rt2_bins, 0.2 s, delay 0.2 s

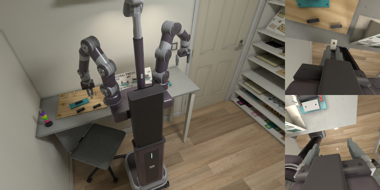R 230 -470 330, 0 0 -100, 0 -100 0, 94. L 266 332 226, 9 0 -100, 0 -100 0, 17. Base. Camera -895 256 1094, 73 -23 -65, -34 -94 -5

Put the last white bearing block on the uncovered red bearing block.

0 128 128 128 128 128 128 0 128 128 128 128 128 128 254 117 92 128
